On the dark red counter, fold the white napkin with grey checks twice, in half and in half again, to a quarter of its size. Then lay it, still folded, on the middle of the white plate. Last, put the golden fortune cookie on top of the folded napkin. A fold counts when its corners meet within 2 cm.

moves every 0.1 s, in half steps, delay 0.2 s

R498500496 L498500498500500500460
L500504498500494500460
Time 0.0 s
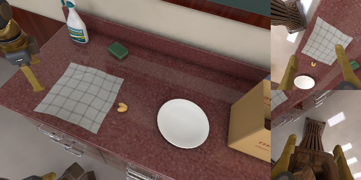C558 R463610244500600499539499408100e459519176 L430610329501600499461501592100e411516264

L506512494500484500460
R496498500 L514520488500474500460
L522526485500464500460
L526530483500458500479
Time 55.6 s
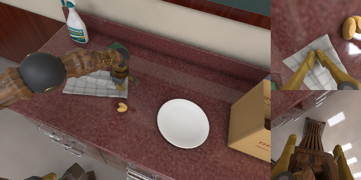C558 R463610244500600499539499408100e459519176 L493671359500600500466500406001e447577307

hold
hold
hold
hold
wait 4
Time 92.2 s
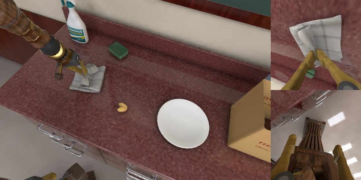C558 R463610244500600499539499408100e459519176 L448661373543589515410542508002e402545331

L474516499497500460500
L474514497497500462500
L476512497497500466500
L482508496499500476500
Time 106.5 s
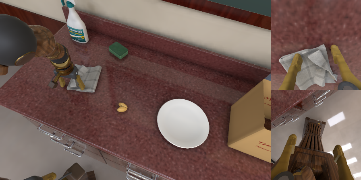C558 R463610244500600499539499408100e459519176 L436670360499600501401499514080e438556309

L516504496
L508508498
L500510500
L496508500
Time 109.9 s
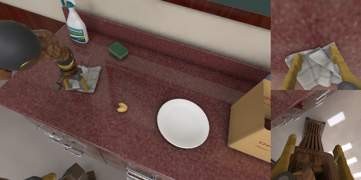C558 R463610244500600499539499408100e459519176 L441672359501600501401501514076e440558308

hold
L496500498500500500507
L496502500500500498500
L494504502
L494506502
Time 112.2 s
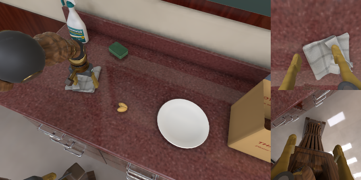C558 R463610244500600499539499408100e459519176 L453664359499600500401499513081e444558301

L496498498500500500460
L496498498500500500462
hold
hold
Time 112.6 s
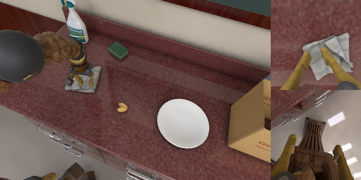C558 R463610244500600499539499408100e459519176 L452664359499600500401499513021e444558301

hold
L496502498
L494516494e516542506
L490534490e518548506
L488542488
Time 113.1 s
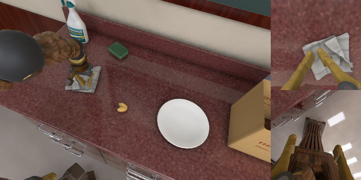C558 R463610244500600499539499408100e459519176 L452664359500600500401500513010e444558301

L490540488
L492526490
L494512494
hold
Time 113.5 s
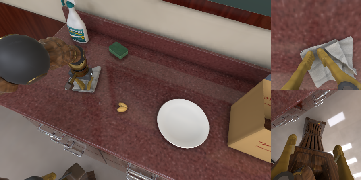C558 R463610244500600499539499408100e459519176 L451670358499600500401499513010e445561302

hold
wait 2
L464502503500500500540
L436502506500500500540
L426504508500500500540
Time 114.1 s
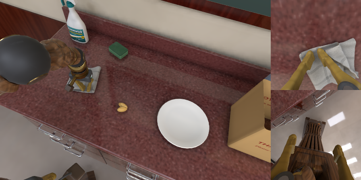C558 R463610244500600499539499408100e459519176 L451672357500600500401500513010e445562303

L438508506500500500540
L462510503500500500540
L480510503500500502540
L490508500500500502523
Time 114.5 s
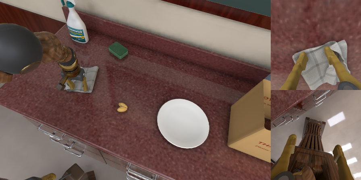C558 R463610244500600499539499408100e459519176 L442671358500600500401500513057e441558307

hold
L494504498500500500500
hold
hold
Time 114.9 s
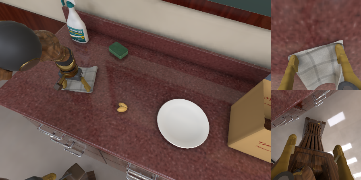C558 R463610244500600499539499408100e459519176 L440672359499600500401499514099e440558308

hold
hold
L494478500e518518486
L490452508e513504482
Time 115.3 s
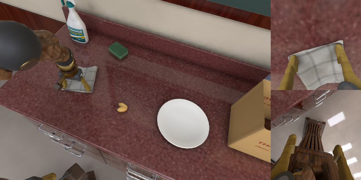C558 R463610244500600499539499408100e459519176 L440672359500600500401500514099e440558308

L479442539e502506500
L464450571e489520532
L447470602e478544565
L439486618e470558579
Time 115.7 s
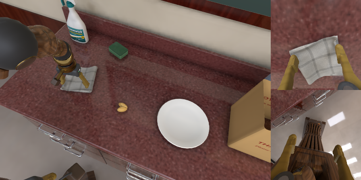C558 R463610244500600499539499408100e459519176 L438664364500600500401500514100e438556308

L437492622e462570587
L439494622e456578587
L439494618e452582581
L441496612e446584578
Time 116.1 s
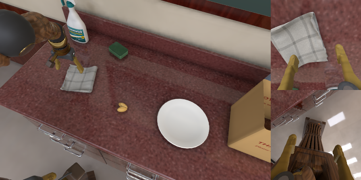C558 R463610244500600499539499408100e459519176 L429663382499600499401499514100e433560319

L449494595e448580567
L460494575e455574553
L475494545502500498500
L487496518
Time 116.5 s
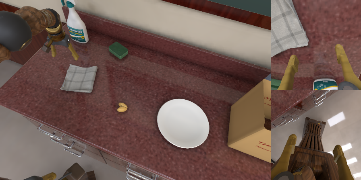C558 R463610244500600499539499408100e459519176 L419662402499600499401499514100e420572334

L494498502
hold
hold
L496496486500500490460
L495494474498500482460
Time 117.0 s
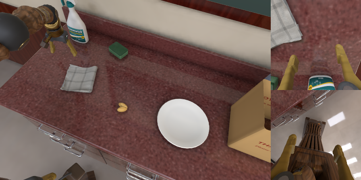C558 R463610244500600499539499408100e459519176 L418662405500600500401500514100e418573336

L495492460495498470460
L493490454495498462468
L495490448495500458500
L495490448495500456500
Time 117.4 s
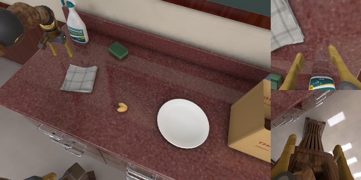C558 R463610244500600499539499408100e459519176 L418662401511599498402512513047e413566336

L495490446495500456500e444474514
L492488444493500454500e440482516
L493488446493500454500e436490516
L493488446493500456500
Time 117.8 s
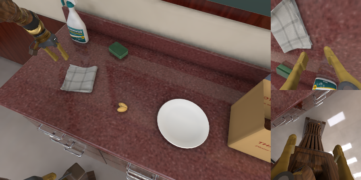C558 R463610244500600499539499408100e459519176 L417660392537593495408537512045e401557338

L495488446493500456500
L494488444495500456500
L496498438495500458500
L500510434495500464500
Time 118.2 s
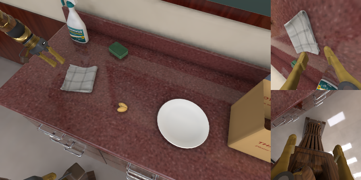C558 R463610244500600499539499408100e459519176 L417659384557582493419558510045e389555340

L506526436495500476500
L511534446
L509526462
hold
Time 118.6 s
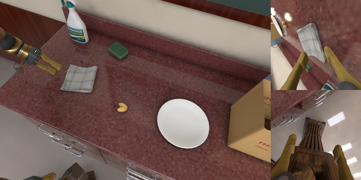C558 R463610244500600499539499408100e459519176 L417660374573567491433574508045e377557341

hold
L496498496500502500500
hold
hold
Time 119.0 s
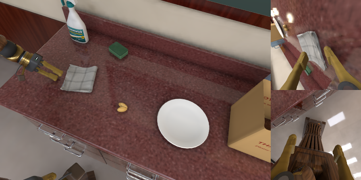C558 R463610244500600499539499408100e459519176 L419664369575566491435575508045e375558342

L498480498498496502487
L498464496494492502500
L500464492488484506500
L500480488482476508500
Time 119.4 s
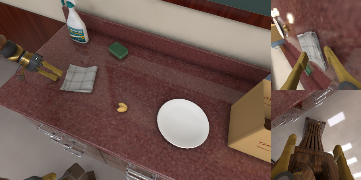C558 R463610244500600499539499408100e459519176 L419663369574566490434575508044e375558342

L502494488478470511500e542488493
L502500488476466511500
L502500488474466513500
L502500486474466513500
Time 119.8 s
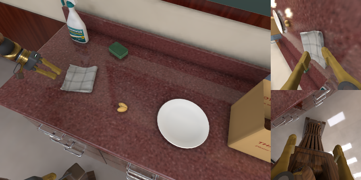C558 R463610244500600499539499408100e459519176 L419659368573568493431572493032e378552339

L502500486474466513500
L502500486476466513500
L502500486476466513500
L500500486476466513500
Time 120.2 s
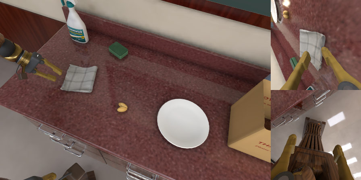C558 R463610244500600499539499408100e459519176 L420659366568574498431563465032e384549337

L500500486474466513500
L500500486474466511500
L500500488474464511500
L502500488476466513500
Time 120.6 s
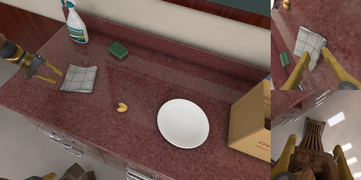C558 R463610244500600499539499408100e459519176 L421660364562578500436551442032e389546335

L502500486476466513500
L502500486476466513500e562502484
L500500486474466513500e562504484
L500500486474466513500e564506484
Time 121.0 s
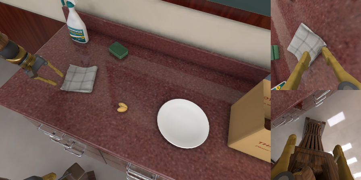C558 R463610244500600499539499408100e459519176 L422660362556583500447537424032e394544332

L500500486474466513500e560506484
L502500486476466511500e560508482
L502500484476466511500
L502500484476466511500
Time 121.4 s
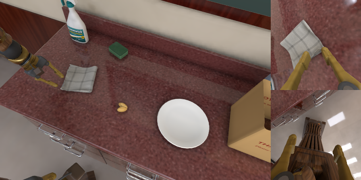C558 R463610244500600499539499408100e459519176 L422660360550587498462520410032e401543329

L500500486478470511500
L500504488482474510500
L502518492486482506500
L504534494492488504500
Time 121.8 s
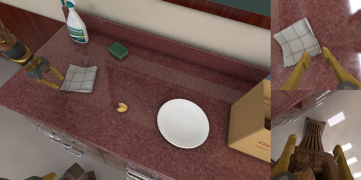C558 R463610244500600499539499408100e459519176 L423661357545589495480505402032e406543327

L504544496
L504544496
L502528498
L498514498
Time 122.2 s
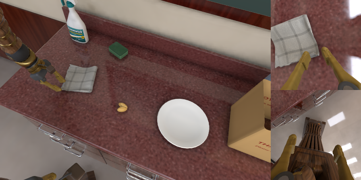C558 R463610244500600499539499408100e459519176 L424667356543590494487500401032e408548330

hold
hold
hold
L500500498
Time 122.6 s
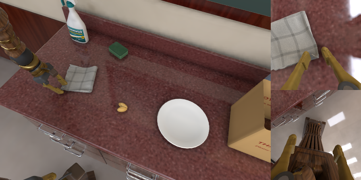C558 R463610244500600499539499408100e459519176 L425670356543590494487500401032e407550331

L502500498
L502500498
hold
hold
hold
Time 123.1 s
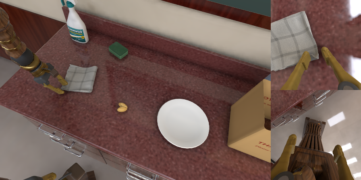C558 R463610244500600499539499408100e459519176 L426670356543590494487500401032e408550331

L496500498500500500468
hold
hold
hold
hold
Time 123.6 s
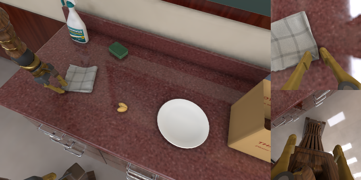C558 R463610244500600499539499408100e459519176 L426670356543590494487500401015e408550331

hold
hold
hold
L500492498502500510500
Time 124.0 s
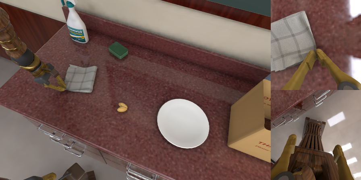C558 R463610244500600499539499408100e459519176 L426670356543590494487500401001e408550331

L502488498503500520500
L506482498505500530500
L506482498505500534500
L506480500505500534500
L506482500505500534500
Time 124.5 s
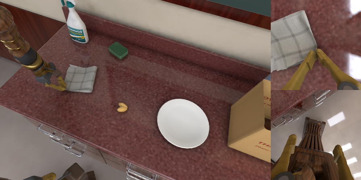C558 R463610244500600499539499408100e459519176 L427668356532595496487500401001e418548324

L506482500505500534500
L506482498505500532500
L502486498505500522500
hold
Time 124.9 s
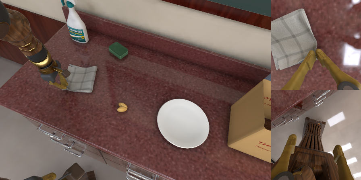C558 R463610244500600499539499408100e458519176 L428666356515599498487500401001e428548315

hold
L496500502500500500500
hold
hold
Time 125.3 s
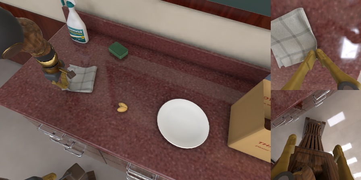C558 R463610244500600499539499408100e458519176 L429664356505600500487500401001e435550308

L496498500
hold
hold
hold
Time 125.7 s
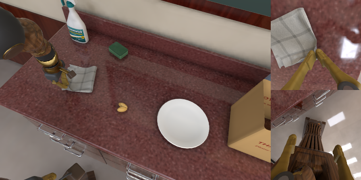C558 R463610244500600499539499408100e459519176 L429664356505600499487500401001e435550308

hold
hold
hold
hold
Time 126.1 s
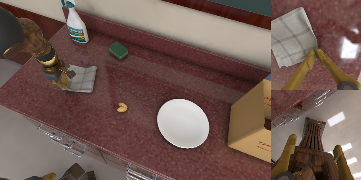C558 R463610244500600499539499408100e459519176 L429664356505600499487500401001e435550308

hold
hold
hold
hold
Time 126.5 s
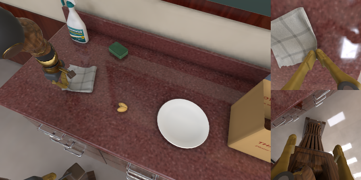C558 R463610244500600499539499408100e459519176 L429664356505600499487500401002e435550308

hold
hold
hold
hold
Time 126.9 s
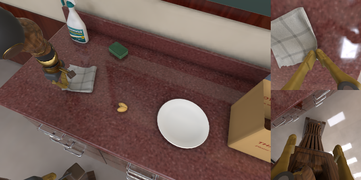C558 R463610244500600499539499408100e459519176 L429664356505600499487500401001e435550308

hold
hold
hold
hold
hold
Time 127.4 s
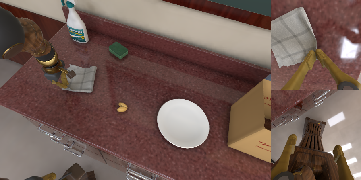C558 R463610244500600499539499408100e459519176 L429664356505600499487500401001e435550308

hold
hold
hold
hold
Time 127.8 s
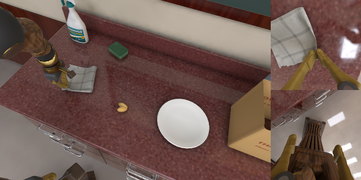C558 R463610244500600499539499408100e459519176 L429664356505600499487500401001e435550308

hold
hold
hold
hold
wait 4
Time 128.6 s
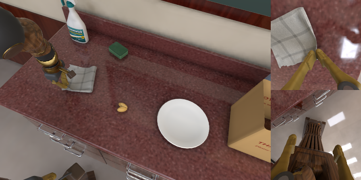C558 R463610244500600499539499408100e459519176 L429664356505600499487500401001e435550308

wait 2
L502496500502500512500
L508492500503500524500
L514488500505500536500
L518488498505500540500
L516488500505500542500
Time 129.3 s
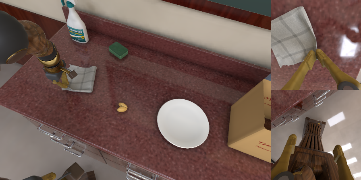C558 R463610244500600499539499408100e459519176 L429664356499600500487500401001e439552305

L516488500505500542500
L516488500507500542500
L518488498507500542500
L522492499507500542500
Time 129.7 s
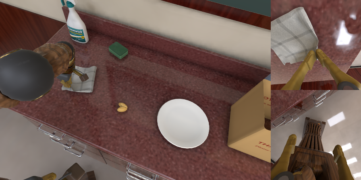C558 R463610244500600499539499408100e458519176 L433662357475597502487499401001e450563293

L524496499505500542500
L526504501505500542500
L528510501505500542500
L530516501505500542500
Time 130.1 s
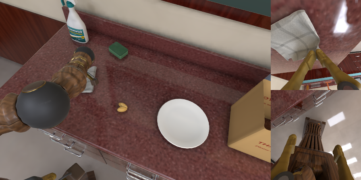C558 R463610244500600499539499408100e458519176 L438660357449586506487499401001e456579284

L530516501505500540500
L528516499505500538500
L522512497505500532500
L512508496505500522500
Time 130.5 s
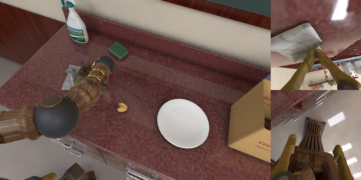C558 R463610244500600499539499408100e458519176 L443662357431572508487499401001e456590285

L502502496
hold
hold
hold
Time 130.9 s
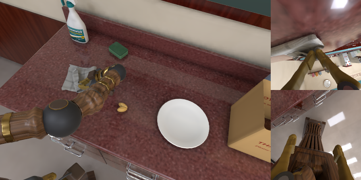C558 R463610244500600499539499408100e458519176 L446664357421560510487500401001e455599289

hold
hold
L498498496
hold
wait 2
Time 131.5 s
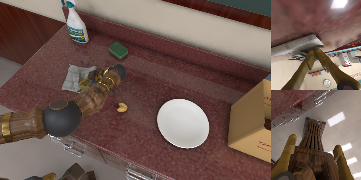C558 R463610244500600499539499408100e459519176 L447664357421560510487500401001e455599289

hold
hold
hold
hold
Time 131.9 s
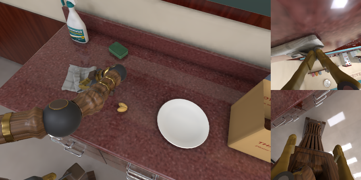C558 R463610244500600499539499408100e459519176 L447664357421560510487500401001e455599289

L496496496498500498522
L498494496498500496500
L500488496498500490500
L502482496498502484500
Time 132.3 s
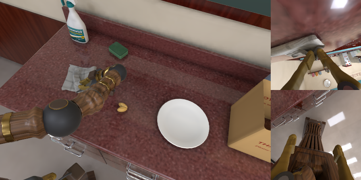C558 R463610244500600499539499408100e459519176 L447664357421561510487500401023e455598289

L504470496497502474500
L504464498495502466500e500456502
L498470508495500460500e496454514
L488484516495500456500e493456522
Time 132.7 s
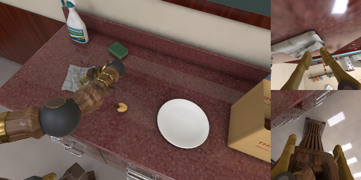C558 R463610244500600499539499408100e459519176 L448660357430571509486500401024e456590286

L479498527495500456500
L475504531495500454500
L475506533493500454500
L473508533493500454500
